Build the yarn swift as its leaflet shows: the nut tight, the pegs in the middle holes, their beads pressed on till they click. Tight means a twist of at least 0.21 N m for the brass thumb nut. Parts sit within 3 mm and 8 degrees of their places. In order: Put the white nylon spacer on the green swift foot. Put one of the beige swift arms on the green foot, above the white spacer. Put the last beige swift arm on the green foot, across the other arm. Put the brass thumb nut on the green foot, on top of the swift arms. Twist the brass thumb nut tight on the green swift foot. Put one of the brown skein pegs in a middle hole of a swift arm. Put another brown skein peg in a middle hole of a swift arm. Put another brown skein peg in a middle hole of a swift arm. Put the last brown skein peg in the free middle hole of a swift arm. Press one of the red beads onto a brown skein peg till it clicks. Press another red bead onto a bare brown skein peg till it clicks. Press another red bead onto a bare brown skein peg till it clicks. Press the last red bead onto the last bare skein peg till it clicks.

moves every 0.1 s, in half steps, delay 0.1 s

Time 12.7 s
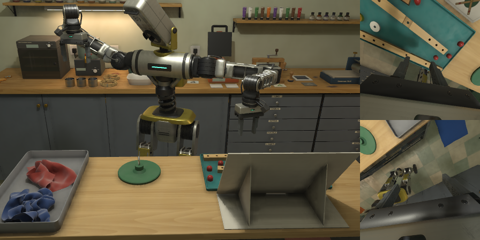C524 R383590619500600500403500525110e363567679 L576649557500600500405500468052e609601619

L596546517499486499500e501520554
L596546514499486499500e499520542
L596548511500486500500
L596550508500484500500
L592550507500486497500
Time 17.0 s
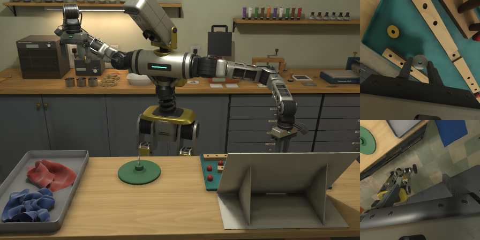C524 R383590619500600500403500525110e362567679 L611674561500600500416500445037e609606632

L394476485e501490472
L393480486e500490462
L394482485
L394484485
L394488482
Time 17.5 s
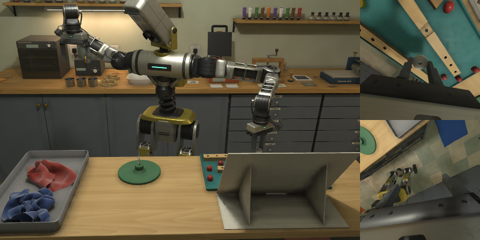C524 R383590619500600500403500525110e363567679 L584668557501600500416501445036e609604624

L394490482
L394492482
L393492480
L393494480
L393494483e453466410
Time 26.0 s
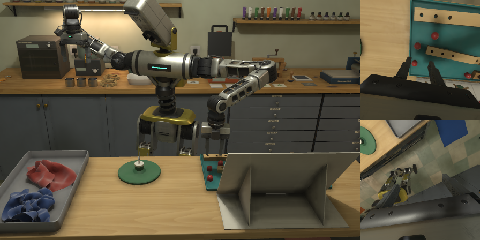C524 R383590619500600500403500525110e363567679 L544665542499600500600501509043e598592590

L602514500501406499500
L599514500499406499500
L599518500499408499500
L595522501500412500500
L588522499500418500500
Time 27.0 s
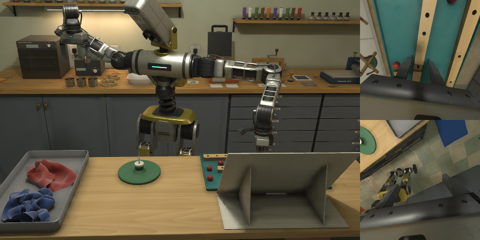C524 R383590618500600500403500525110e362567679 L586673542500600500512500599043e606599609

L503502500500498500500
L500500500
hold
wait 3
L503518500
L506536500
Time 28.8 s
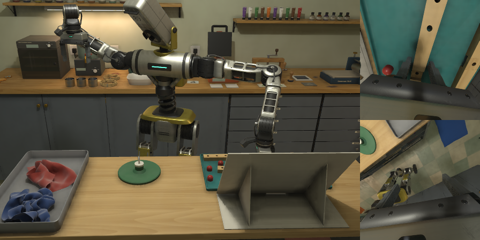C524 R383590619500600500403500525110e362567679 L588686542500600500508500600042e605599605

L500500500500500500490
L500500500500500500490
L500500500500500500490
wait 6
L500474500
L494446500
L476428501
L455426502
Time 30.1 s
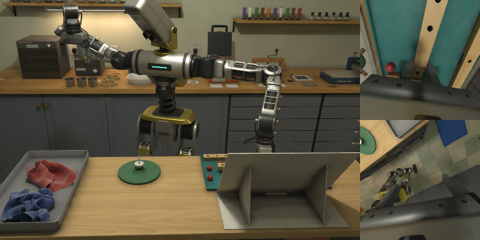C524 R383590618500600500403500525110e362567679 L588681542500600500508500600029e606599607

L435428501
L421434501
L411440502
L407446503
L404454503
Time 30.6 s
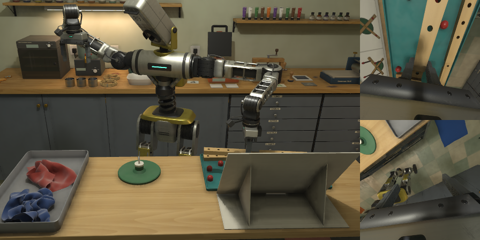C524 R383590619500600500403500525110e362567679 L570663543500600500507500600029e605597605

L399462505501504501500
L397470504501508501500e468476440
L395476503500512500500e461470435
L395482503500514500500
L394488504500518500500
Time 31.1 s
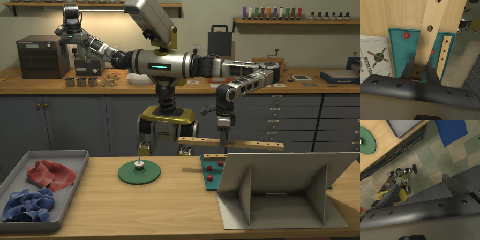C524 R383590619500600500403500525110e363567679 L541653544500600500514500599029e595591587

L391492504500520500500
L391498504500522500500
L392500503500522503500e422482436
L394502504500522503500
L394506504500520500500
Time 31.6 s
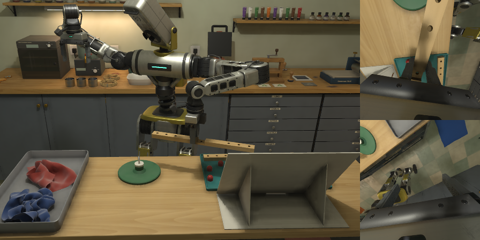C524 R383590618500600500403500525110e363567679 L515652545500600500530500595029e581587573

L394510504500520500500
L392512503499522501500
L395516503499522501500
L395520503500522500500e397506471
L397524504500520500500
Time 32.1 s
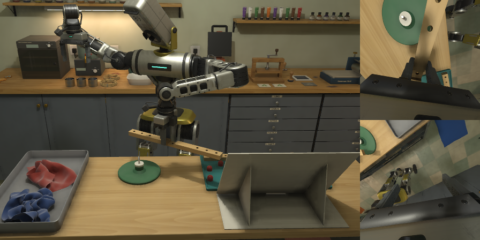C524 R383590618500600500403500525110e362567679 L486655546500600500548500588029e556587560

L401526503499520501500
L409526503499518501500
L425522502499514501500
L441518501499512501500
L459512500500508500500
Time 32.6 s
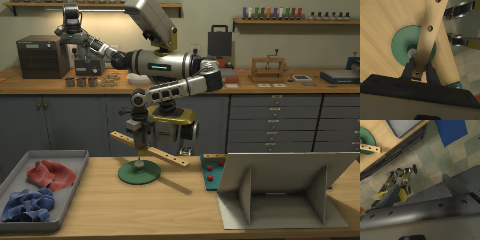C524 R383590618500600500403500525110e363567679 L461662548500600500563500578029e531591557

L473508501500506500500
L486504500
hold
hold
hold
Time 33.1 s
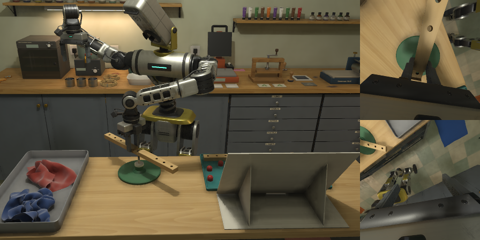C524 R383590618500600500403500525110e363567679 L455664548500600500566500575029e525593557

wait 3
L501502499
L503506497
L503510497
L503510497
L501510499
L501510499
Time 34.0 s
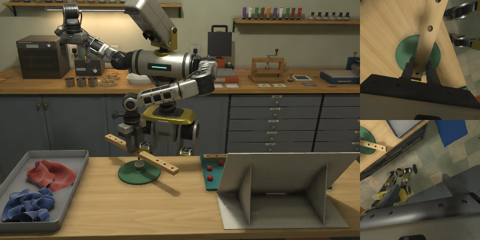C524 R383590618500600500403500525110e362567679 L455666547500600500566500575029e525594557

L500510500499502499500
L500510500
L500512500
L500512500
L500512500
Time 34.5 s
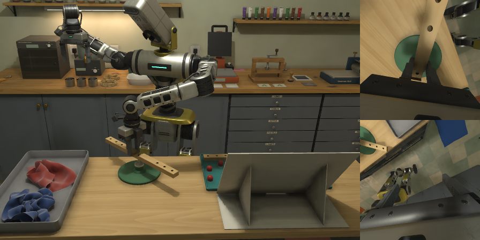C524 R383590619500600500403500525110e362567679 L455669547500600500567500574029e524596557

L500510500
L500510500
L500510500
L500512500
L500514500
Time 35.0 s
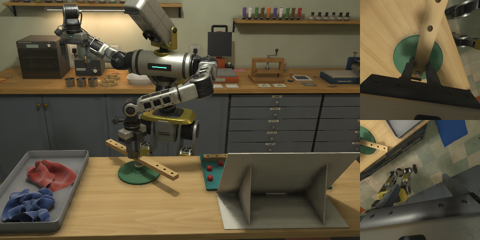C524 R383590619500600500403500525110e362567679 L455671547500600500567500574029e524597557

L500520500
L500522500501500501500
L501522499
L501500499500500500500
hold
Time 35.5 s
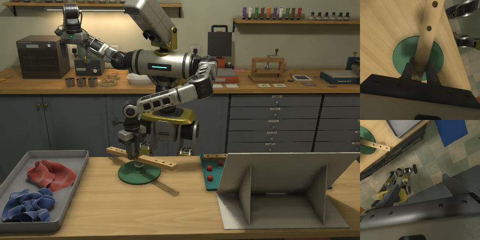C524 R383590619500600500403500525110e362567679 L455673547500600499567500574029e523598557

hold
hold
hold
hold
L501500499500500500500
L501504499
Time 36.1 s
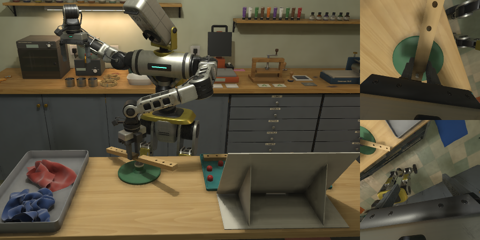C524 R383590619500600500403500525110e363567679 L455673547500600500567500575029e524598557

L501508499
L501514499
L503518500
L503522500
L503524500
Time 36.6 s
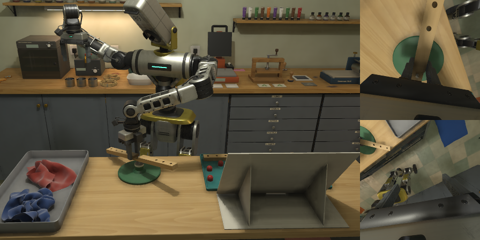C524 R383589619500600500403500525110e362567679 L455673547500600499567501575029e524598557

L500500497500500500500
L501498499
hold
hold
hold
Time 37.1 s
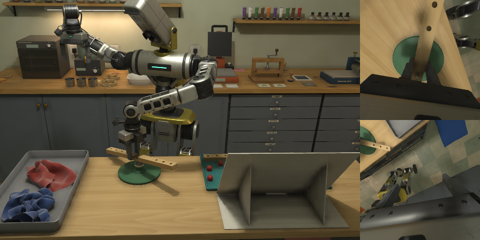C524 R383590619500600500403500525110e363567679 L455673547499600500567501575029e524598557

hold
hold
L503504500501500499500
L503506500
L503508500
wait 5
L504506499
hold
L503508497
L500508497
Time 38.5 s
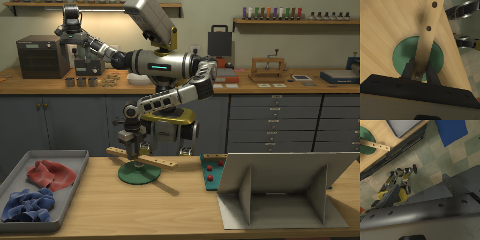C524 R383590619500600500403500525110e362567679 L455673547499600500567500575029e524599557

L501508499
L500506500
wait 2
L500506503
L501506504
L503506503
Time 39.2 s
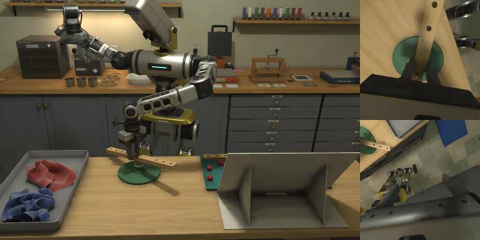C524 R383590619500600500403500525110e362567679 L455673547500600500566500575029e524599557

L504508504
hold
L506506503
L507508502
hold
L507508499500500497500
hold
L507508496
L506508494
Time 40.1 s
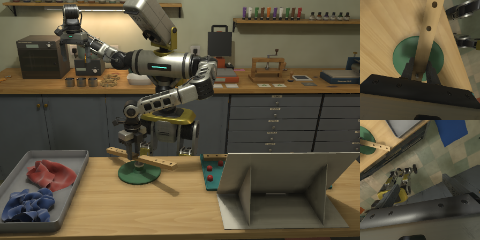C524 R383590619500600500403500525110e362567679 L455673547499600500567501574029e524598557

L504508493
hold
L502508493
hold
L500506492
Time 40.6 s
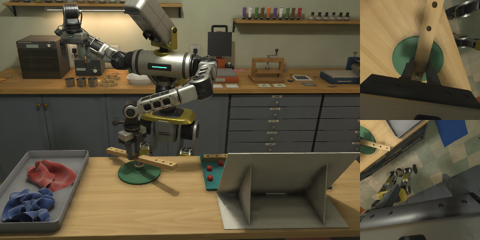C524 R383589619500600500403500525110e363567679 L455673547500600500567500575029e524599557

L499506493
L499506496
hold
L497506497
L499506499
L499506501
hold
L501506501
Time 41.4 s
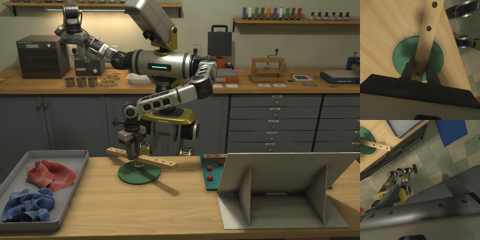C524 R383590619500600500403500525110e362567679 L455673547500600500566500575029e523599557

L503506503
hold
L504506504
L506506503
L506508500
hold
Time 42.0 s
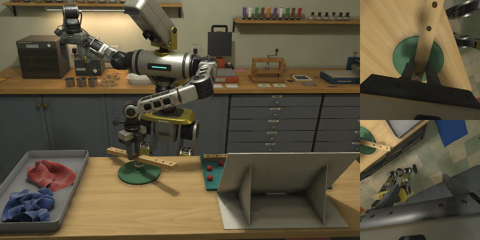C524 R383590619500600500403500525110e362567679 L455673547499600499567501574029e524598557

L507508499
hold
L507508496
L506508494
L504508496
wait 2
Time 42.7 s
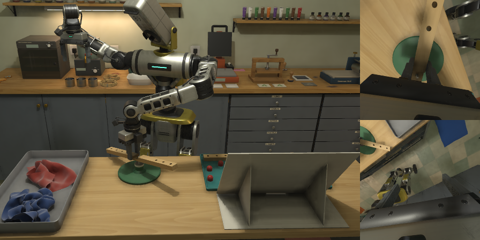C524 R383590619500600500403500525110e363567679 L455673547500600500567500574029e524599557

hold
L504506496
hold
L504506496500502500500
L504508496499504499500
L504508496499500499500
L504506496499494499500
L503506494
L504508496
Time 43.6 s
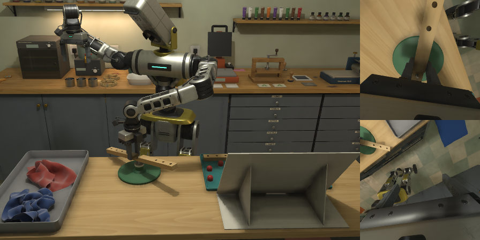C524 R383590619500600500403500525110e362567679 L455673547500600500566500575029e524599557

L507506496500504500500
L504506496500506500500
L504508496500502497500
L506508494500496497500
L504508493499494499500
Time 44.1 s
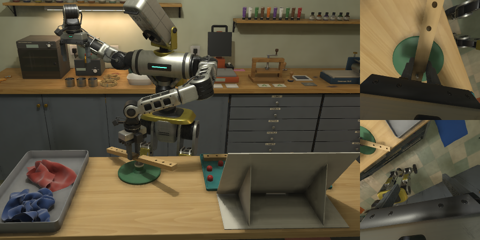C524 R383589619500600500403500525110e362567679 L455673547499600500567500574029e524599557

L503508494
L504506496499504499500
L504506496500508500500
L503506494500504500500
L503508494499496499500
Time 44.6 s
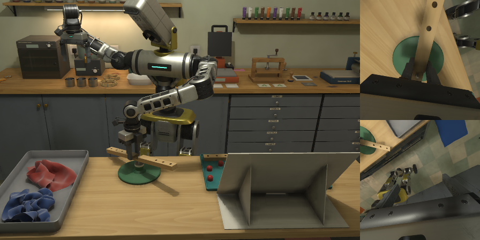C524 R383590619500600500403500525110e363567679 L455673547499600500568500574029e524599557

L502508496499492499500
L502506496499496499500
L503506497500502500500
L504506499500508500500
L506506500
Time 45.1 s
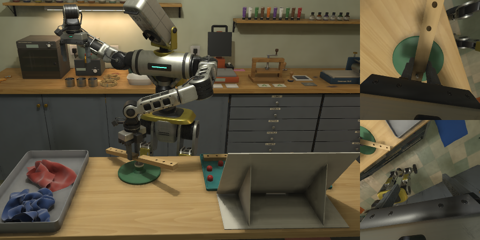C524 R383590619500600500403500525110e362567679 L455673547500600500566500575029e524599557

L504508499499500499500
L504508496500492497500
L506506497
L506506497500500500500
L506508497499506499500
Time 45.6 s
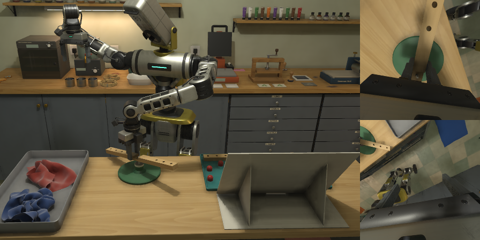C524 R383590619500600500403500525110e362567679 L455673547500600500566500575029e524599557

L507508496500506497500
L507508496500500497500
L504506493499494499500
L504508493499492499500
L503508494499498499500
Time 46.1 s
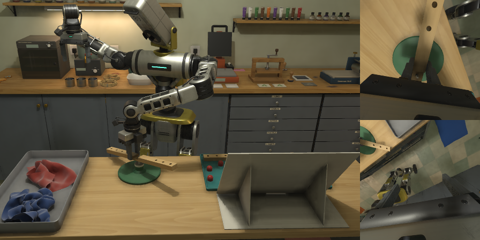C524 R383590619500600500403500525110e362567679 L455673547500600500567500574029e524599557

L503506494499504499500
L504506496500508500500
L503508497500504500500
L502508496499498499500
L500506497
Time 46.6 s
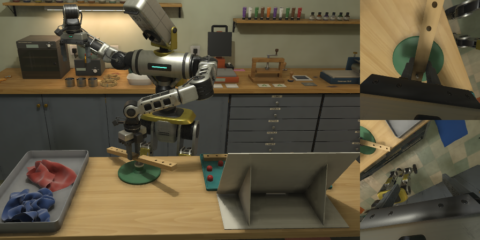C524 R383590619500600500403500525110e363567679 L455673547499600500568500574029e524599557

L501506499500496500500
L503506500500496500500
L503506500500500500500
L504506502500506500500
L506508503
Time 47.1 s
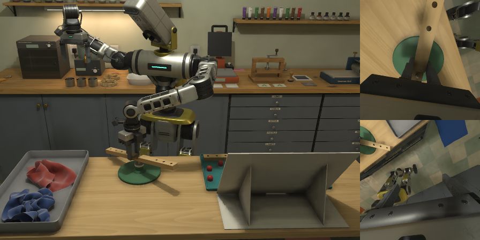C524 R383590619500600500403500525110e362567679 L455673547499600500566501575029e524599557

L506508503500500497500
L506506500500494497500
L508506500
L508508500501496499500
hold
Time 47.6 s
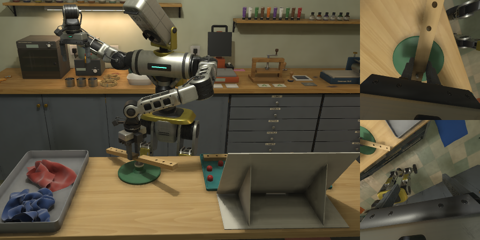C524 R383590619500600500403500525110e362567679 L455673547499600499566501575029e525599557

L509508497
hold
L511508497
L510508496500502497500
L507508493500504497500
L506508494500506497500
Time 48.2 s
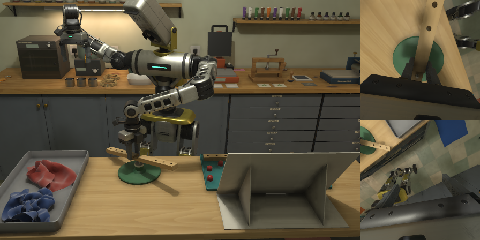C524 R383590619500600500403500525110e362567679 L455673547499600500567501574029e525599557

L503508494
L502508496
L500508497
L500506500499498499500
L500506500500496500500
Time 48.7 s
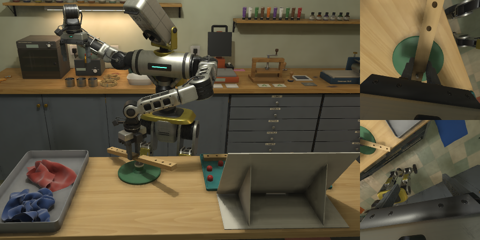C524 R383589619500600500403500525110e363567679 L455673547500600500568500573029e524599557

L499506499500496500500
L499506501500494500500
L497506503500492500500
L498506504
L498506507500502500500
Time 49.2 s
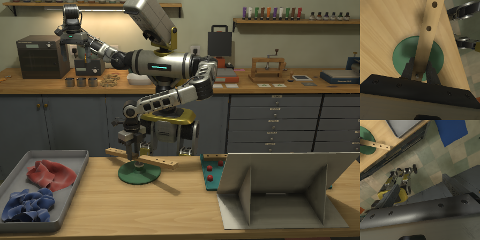C524 R383590618500600500403500525110e362567679 L455673547500600500564500577029e524599557

L498506510500508500500
L498506513
L497506514503498500500
L497506514503494500500
L500508517503494500500
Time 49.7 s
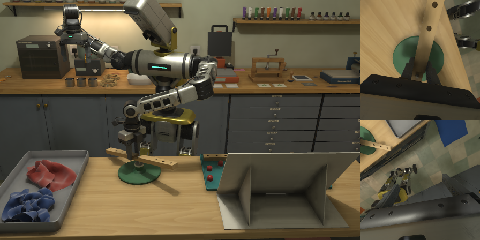C524 R383590618500600500403500525110e363567679 L455673547500600499565501576029e524599557

L499508520
L501506516503500497500
L501508510503502497500
L500508506500502497500
L500506503500504497500
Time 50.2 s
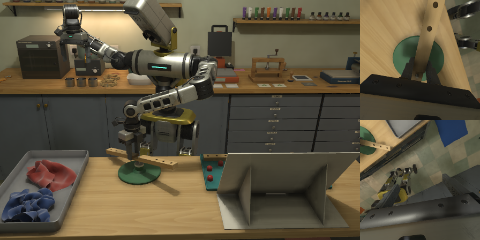C524 R383590619500600500403500525110e362567679 L455673547500600498565502576029e524598557

L499502501500506497500
L499500499
L499500499500504500500
L499504499
L500504497497500500500
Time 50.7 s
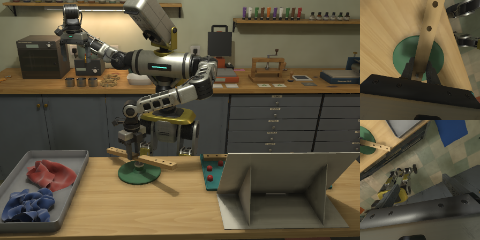C524 R383590619500600500403500525110e363567679 L455673547501600498567501574029e523599557

L500506497499502499500
L500506497500506500500
hold
L500506494
L500506492
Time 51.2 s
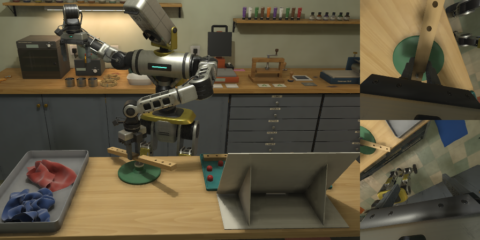C524 R383589619500600500403500525110e363567679 L455673547500600498569501573029e524599557

L499506493
hold
L499506490497502500500
L500506489
hold
L499506490
L500506494499500499500
L500506497
L501504499499498499500
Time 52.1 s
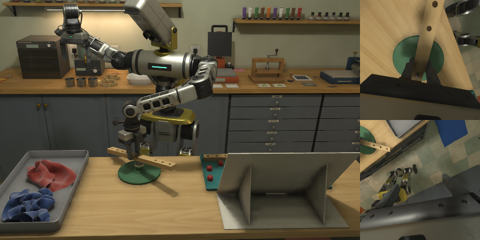C524 R383589619500600500403500525110e362567679 L455673547501600498569500573029e523599557

L501502501499496499500
L503500503
L501498504
L501500504
L501504504500502497500
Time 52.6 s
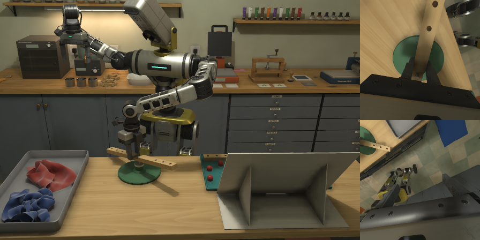C524 R383590618500600500403500525110e362567679 L455673547501600498567501574029e523598557

L501508504500504497500
L501510504
L500510503
L500508503501496499500
hold
